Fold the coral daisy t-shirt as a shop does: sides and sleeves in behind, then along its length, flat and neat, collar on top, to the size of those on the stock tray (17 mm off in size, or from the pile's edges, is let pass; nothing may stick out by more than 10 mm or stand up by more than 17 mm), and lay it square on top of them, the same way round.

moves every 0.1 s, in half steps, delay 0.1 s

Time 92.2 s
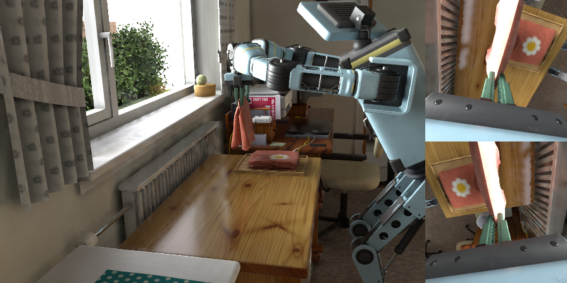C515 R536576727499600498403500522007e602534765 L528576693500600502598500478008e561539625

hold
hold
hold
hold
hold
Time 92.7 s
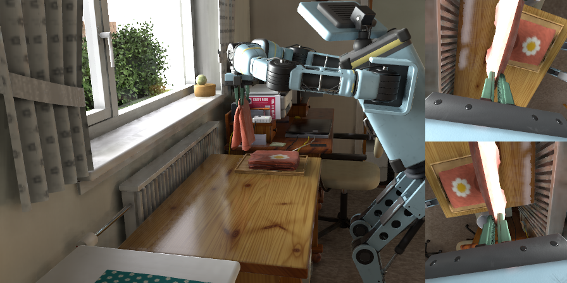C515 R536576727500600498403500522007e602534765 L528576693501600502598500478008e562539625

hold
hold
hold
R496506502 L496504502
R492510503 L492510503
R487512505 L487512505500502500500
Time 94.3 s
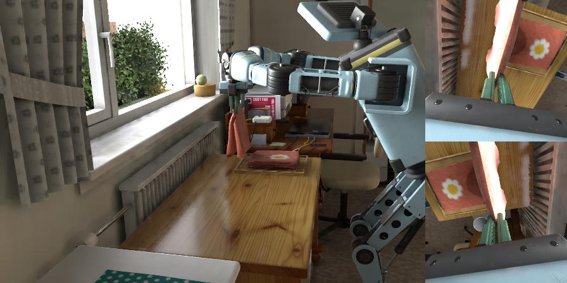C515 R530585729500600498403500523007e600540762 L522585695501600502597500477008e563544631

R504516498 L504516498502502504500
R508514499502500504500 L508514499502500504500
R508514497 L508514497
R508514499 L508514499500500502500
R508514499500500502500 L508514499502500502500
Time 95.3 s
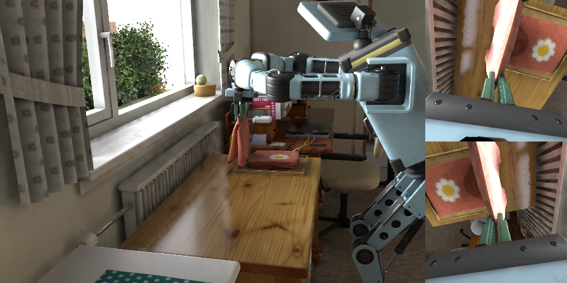C515 R535593728493600500403493523007e603543770 L527593694494600503597507477008e560549622

R523512497500500504500 L523510495502502504500e497500477
R523510495502500504500 L523510495501502506500
R525510493501500506500 L525510495
R525510495501500506500 L525510493502500504500
R525512497502500504500 L523510495501500506500
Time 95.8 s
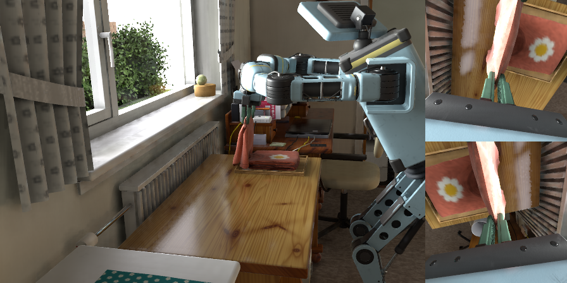C515 R542596726488599501403488523007e607544775 L534596692489599504597511477008e560551617

R523514495502500504500 L523514495501500506500
R521516494501500506500 L523518495502500504500
R521518494501500506500 L521518494502500504500
R523518497501500506500 L521518494501500506500
R523518497499500506500 L521518494501500506500
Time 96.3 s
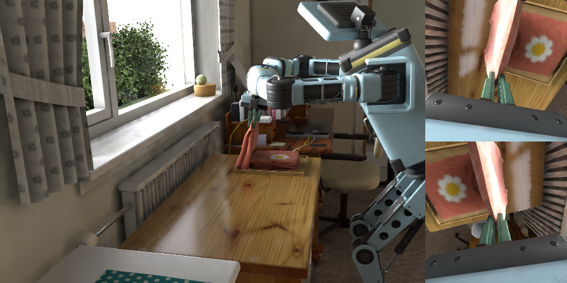C515 R548600725483598503404483523007e610546780 L540600691484599506596517477008e559553612

R521518496499500506500e509502511 L523518497501500506500
R521518494502500504500 L521518496501500506500
R521516494501500506500 L521518494501500506500
R523518497501500506500 L521518492
R523518497501500506500 L521518494501500506500
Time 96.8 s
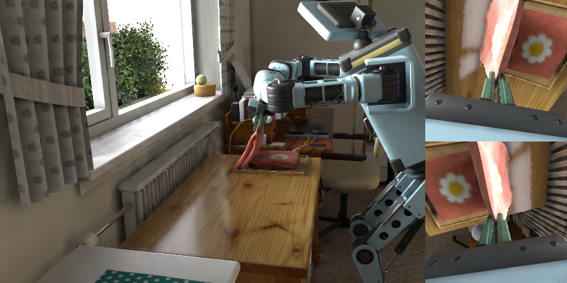C515 R553605723477597503405477523007e612547783 L546605690478597507595523478008e559556609

R521518494501500506500 L523518497501500506500
R521518494501500506500 L523518497501500506500
R521518494501500506500 L521518494501500506500
R521518496501500506500 L521518494501500506500
R523518497501500506500 L521518494501500506500
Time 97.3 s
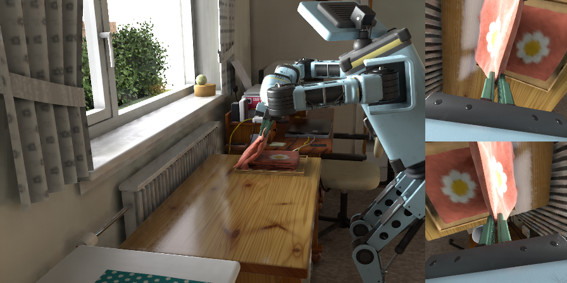C515 R559610722472596505407471522007e614550785 L551610688473596508593528478008e560559607

R523518495502500504500 L521518494501500506500
R521518494502500504500 L521518494501502506500
R519516496501500506500 L519518494e500502498
R512510497 L512510497500500502500
hold
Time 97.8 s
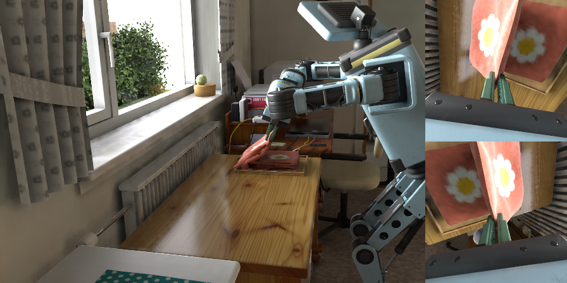C515 R565615721467594506408466522007e616553787 L557615687468594510592533478008e560561606

hold
hold
R508508499502502502500 L508508497502500504500
R519516496502502504500 L517516496501500506500
R523518495501500506500 L523520495501500506500
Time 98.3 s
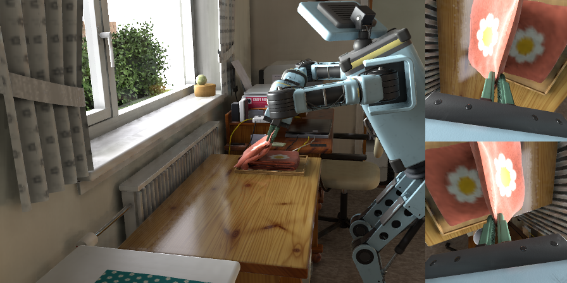C515 R566616721466594506409465522007e616554787 L558616687466594510591535478008e560562606

R521518496501500506500e503506504 L523518497
R521518496501500506500e502504502 L521518494502500504500
R521516494 L519518494501500506500
R523518495502500504500 L521518494501500506500
R521518494501500506500 L521518496501500506500
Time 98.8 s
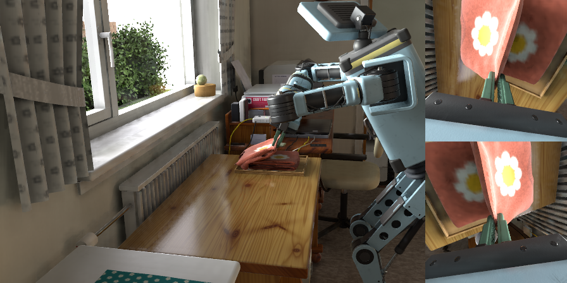C515 R572621719461592508411461522007e616556787 L564621685462592511589540479008e560565606

R521518494501500506500 L521518494
R521518496502500504500 L521518494502500504500
R521518496502500504500 L521518494501500506500
R523518497501500506500 L521518496501500506500
R523518495501500506500 L523518497501500506500
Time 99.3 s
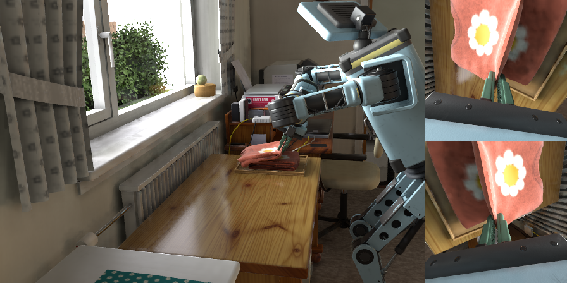C515 R577625718457590509413456521007e617560787 L569625684457590512587544480008e561569607

R521516494502500504500 L521518494
R517514496502500504500 L519516494500500504500
R514512498 L515512496
R514510498500500502500 L514510498500500502500
R515508496500500502500 L514510498502500502500
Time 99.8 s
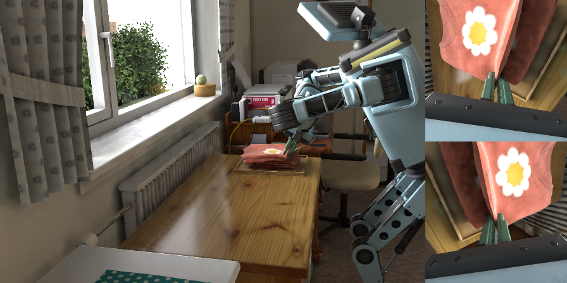C515 R582630717453588510415452521007e617565786 L574630683454588513585548480008e562573609

R515510496 L514510498502500502500
R515510496502500502500 L515510496500500502500
R514510498 L515510496500500502500
R514510498500500502500 L512510497
R510508497 L508508499500500502500
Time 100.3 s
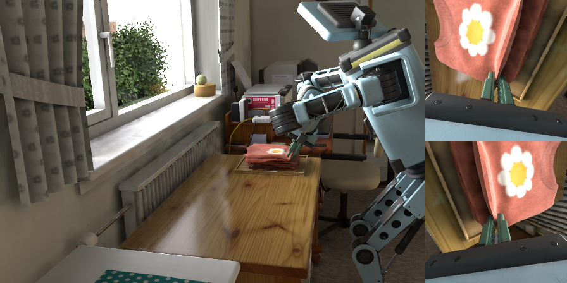C515 R586632716452587510416450520007e617568785 L578632682452587513584550480008e563576610

L504504498
hold
L502504498
R502502500
R500498502 L500498500499500494500
R496494503499500494500 L496492500499500492500
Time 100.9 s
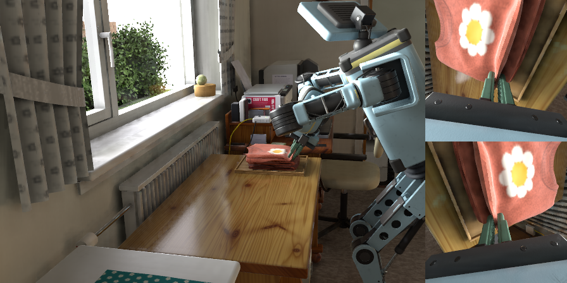C515 R587632715450586510416449520008e617569785 L579633682450586514584551480009e563576611

R494490503499500492500 L492488501499500492500e495482493
R490486503499500494500 L490486503497500494500
R483480504499500492500e497472506 L483480504497500492500
R477476505497500492500e499468508 L477476505499500490500
R471472505497500492500 L471472505499500490500
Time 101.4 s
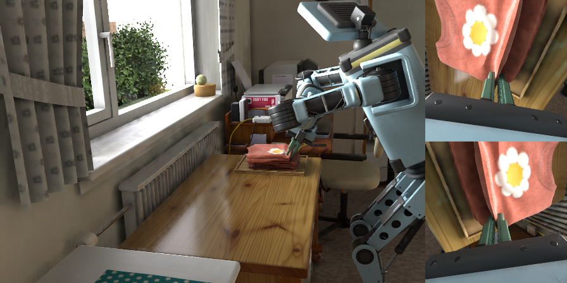C515 R585629716456589509413455521007e617565786 L577629682456589512587545479008e562573610

R471474507499500490500 L471472505497500492500
R473472507497500490500 L473472509497500492500
R473474507497500492500 L473474507499500492500
R471474507499500492500 L473474507499500492500
R471474505499500492500 L471474507497500492500
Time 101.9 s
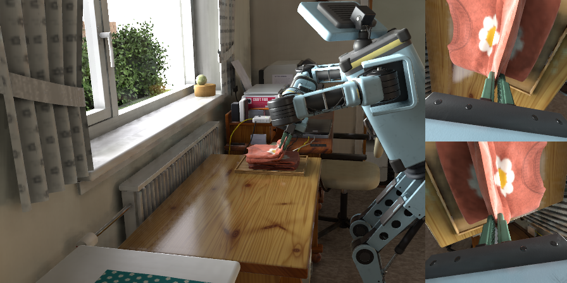C515 R578622718463593507410463522007e617558787 L569622684464593510590537479008e561567607

R473474505497500492500 L473474507497500492500
R473472507497500492500 L473472507499500492500
R473472507499500492500 L473472505499500490500
R473474505499500492500 L471474505499500490500
R473474505499500492500 L473472507497500492500
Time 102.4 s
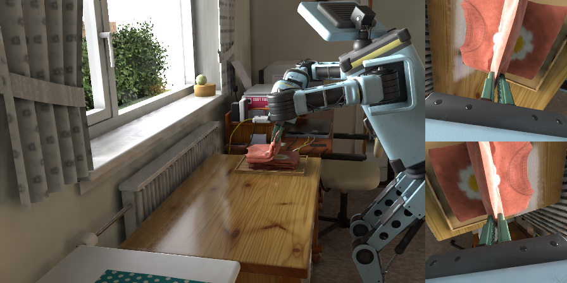C515 R570615720471596505407471522007e616553787 L562615686472596509593529478008e560562606

R475472507499500492500 L475470507497500494500
R475470507499500492500 L477470507499500494500
R475470505497500492500e493478491 L475472505499500492500
R475470503497500492500 L475470505499500492500
R475470505499500492500 L475470505499500492500
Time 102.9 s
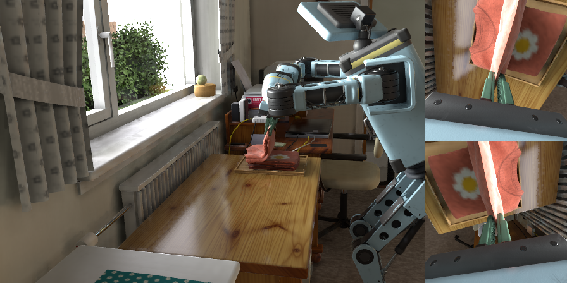C515 R563607721479598503405478523007e614548785 L555607687480598507595521478008e559558607

R475470507499500494500 L477472505497500494500e499478510
R475472505499500494500 L475470505497500494500e499476512
R475472505499500492500 L475470507499500492500
R475470505499500492500 L475472505499500492500
R475470505499500492500 L475470505499500494500
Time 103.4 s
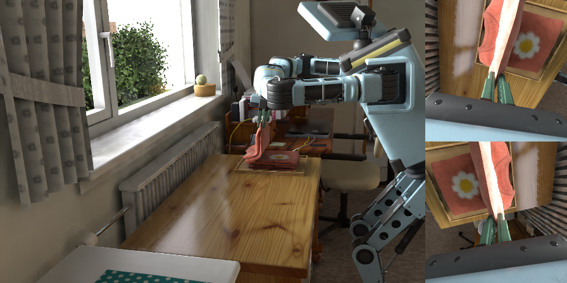C515 R557599723486599502404486523007e612544782 L548599689487599505596514477008e559553610

R477472505499500492500 L477470507499500494500
R475470505499500494500 L477470507499500492500
R475470505499500494500 L477470505497500492500
R483470504499500494500 L483470504499500494500
R492468503499500494500 L490470503498500496500
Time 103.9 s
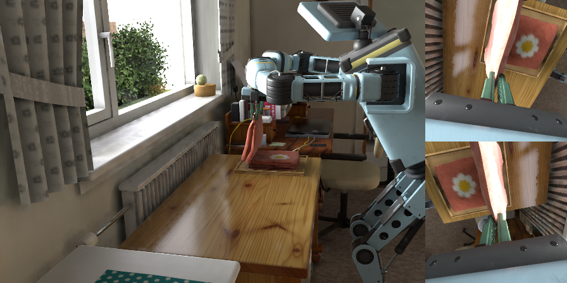C515 R550591724493600500403493523007e609541778 L542591690494600503597506477008e559549614

R494468501498500496500 L494468499498500496500
R494468501498500496500 L494466501498500496500
R494468501 L494468501498500496500
R494468501500500496500e495478487 L496470502498500496500
R494470501501500494500e496476485 L494468501498500496500
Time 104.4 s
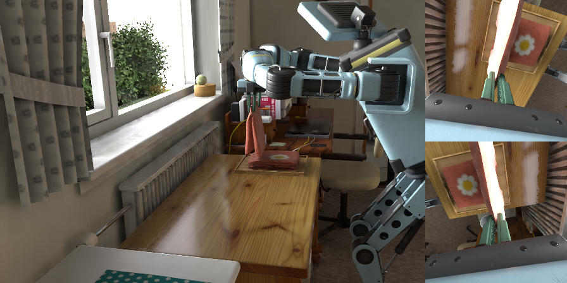C515 R548582725497600499403497523007e608538775 L540582691498600502597502477008e560545618

R496470500498500496500 L494470501500500496500
R498480502498500498500 L496482502
L500496500
R498500500 L500498500
hold
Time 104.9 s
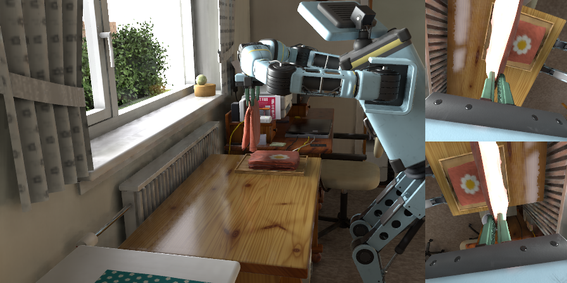C515 R547577725500600498403500523007e607534773 L539577691501600502597499477008e560542620

hold
hold
hold
B500502500
B501504500
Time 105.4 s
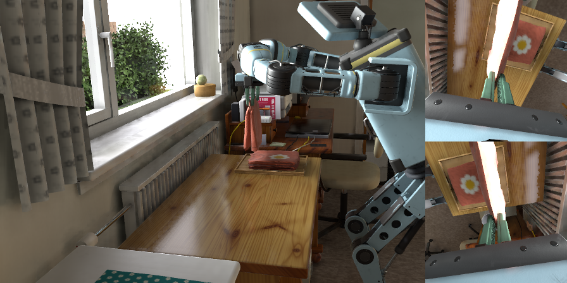C515 R547577725500600498403500523007e607534773 L539577691501600502597500477008e560542619

B502508500
B502511500
B503514500
B503517500
B504519500
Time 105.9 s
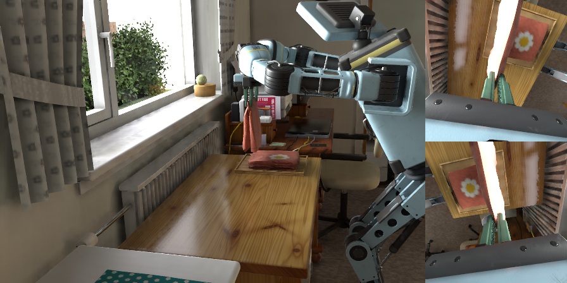C515 R545577721500600498403500523007e605534769 L537577687501600502597500477008e558542615

B504522500
B505525500
B505527500
L500500498500500498500 B506529500
L500500500 B506532500
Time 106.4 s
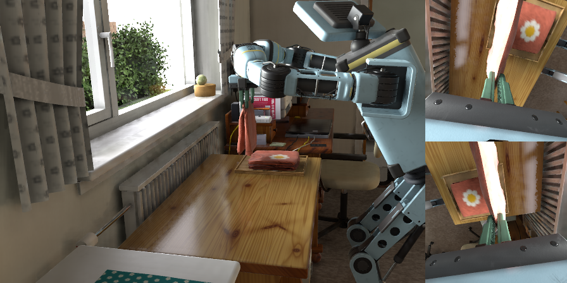C515 R539577710500600498403500523007e599534757 L531577676501600502597500477008e553542604

B507534500
B507535500
B507536500
B507537500
B508538500
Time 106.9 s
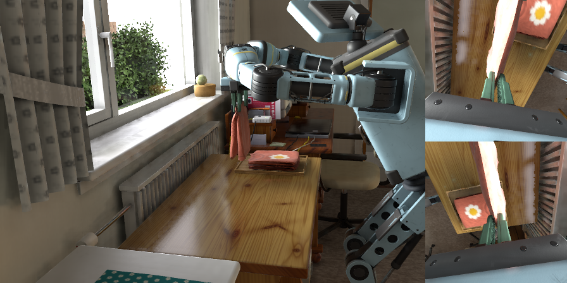C515 R531577693500600498403500523007e591534741 L523577659502600502597499477008e544542588

B508539500
B508540500
B508540500
B508540500
B508540500
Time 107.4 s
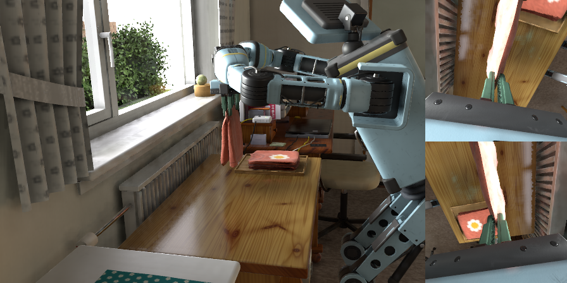C515 R521577674500600498403500523007e581534721 L513577640502600502597499477008e535542568

B507539499
B507538499
B507537500
B507536500
R500500500 B507534500
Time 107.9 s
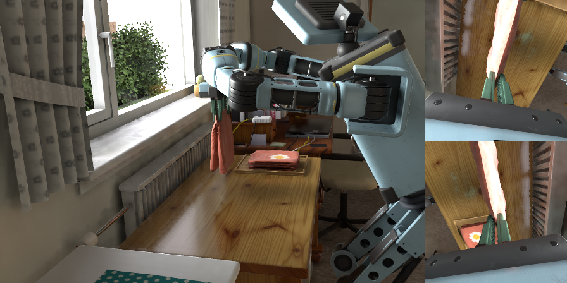C515 R512577655500600498403500523007e572534702 L504577621502600502597499477008e525542549

B507533500
B506531500
B505528500
B505526500
B505524500
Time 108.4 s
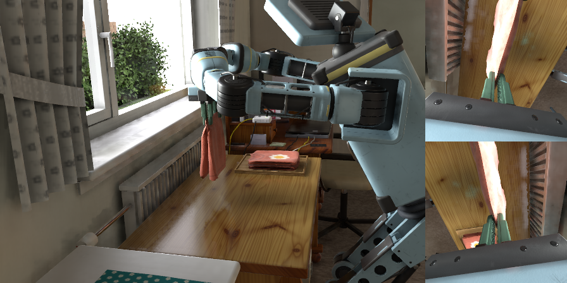C515 R504577639500600498403500523007e564534687 L496577605502600502597499477008e517542534

B504521500
B504518500
B503516500
B502513500
B502509500
